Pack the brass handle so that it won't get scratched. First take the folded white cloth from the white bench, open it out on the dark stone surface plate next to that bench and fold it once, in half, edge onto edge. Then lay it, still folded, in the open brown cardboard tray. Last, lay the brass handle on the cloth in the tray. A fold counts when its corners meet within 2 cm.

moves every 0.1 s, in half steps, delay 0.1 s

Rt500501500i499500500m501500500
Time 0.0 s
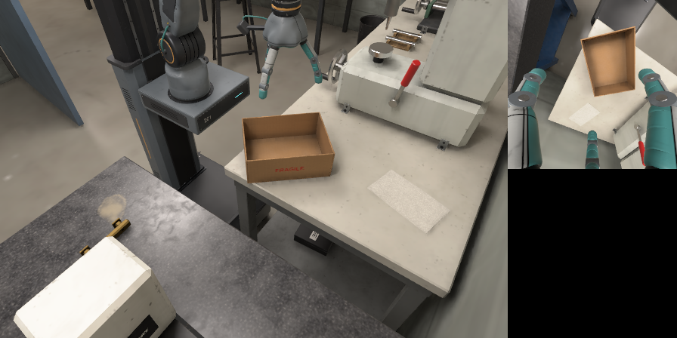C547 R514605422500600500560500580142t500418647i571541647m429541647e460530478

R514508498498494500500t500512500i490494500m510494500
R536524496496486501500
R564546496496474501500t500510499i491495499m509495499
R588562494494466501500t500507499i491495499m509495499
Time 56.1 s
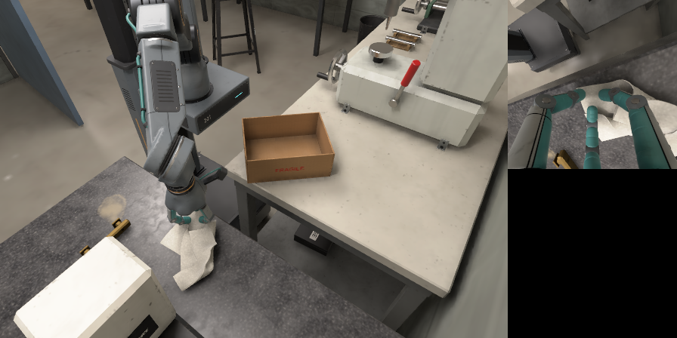C547 R459664365500599517499517401024t500480646i517510646m483510646e448565424

R502500514500522500500
R502500512500522500500
R502498514500524500500
R502498514500524500500i501501500m500499501
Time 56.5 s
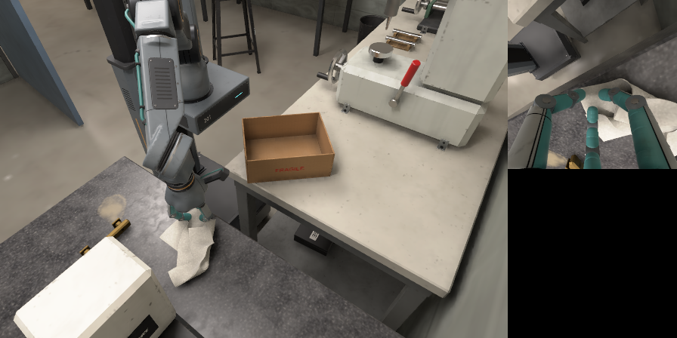C547 R459664367502599517487517402024t500480646i517510647m482511646e448563425

R502500514500522500500
R502500514500522500500
R502498514500522500500
R502498514500522500500
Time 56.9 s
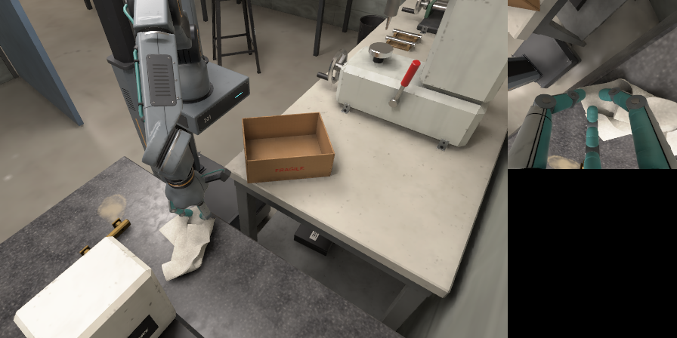C547 R459663369505599516474517405024t500480646i517510647m483510647e447562426

R502500514500522500500
R502500514500522498500m499500500
R502498514500522498500
R502498512500520500500
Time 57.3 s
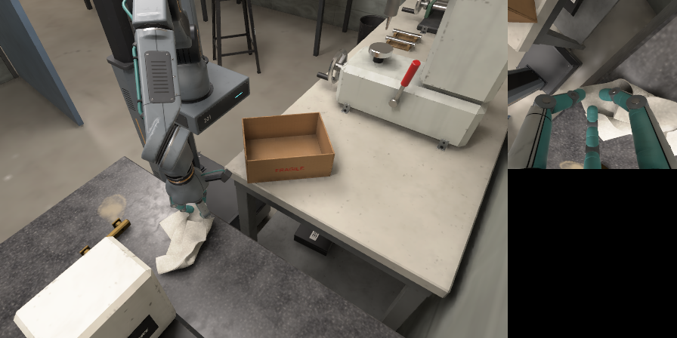C547 R460663371507599515462517409024t500480646i517510647m483510647e447560428

R502500510500518500500
R501500508
hold
hold
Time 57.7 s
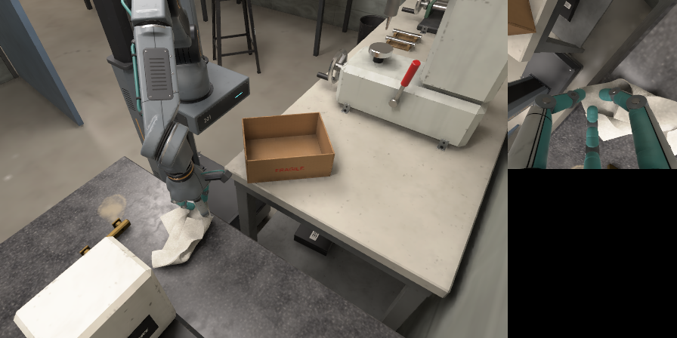C547 R460663373508599514453517413024t500480646i517510647m483510647e446558429

Ri500499500
hold
Rt500499500i501501500m497501500
R500484500t500487501i513508500m485507500
R500462500t500478500i524515499m474514499
R503444504498494500500t500481500i521512499
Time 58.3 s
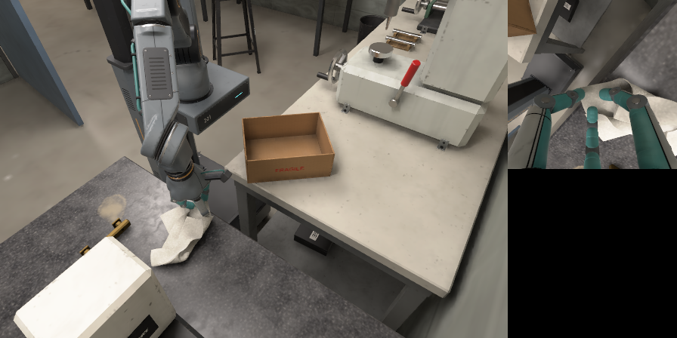C547 R460663373509599514452517414032t500476647i520512647m479512646e446558429

R506438511496486501500i510506500m491506500
R511446519496476501500i501501500m500501500
R514458522494468501500
R514470524492462501500i499499500
